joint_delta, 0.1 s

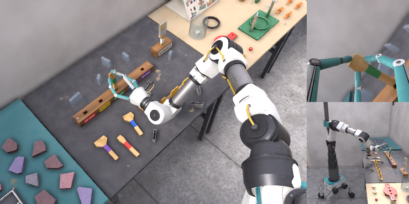R joints 50 79 -102 102 -37 -81 -43, 560 -611 167, 77 -63 0, -2 -2 -100, 34, tips 0 -22 199, 20 13 199, -21 12 199. Torso joints 370. Base. Camera 307 160 1188, 5 -53 -84, -100 -10 0

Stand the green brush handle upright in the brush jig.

R520498476498502497504485t500510497i485492495m514492495 B500500500
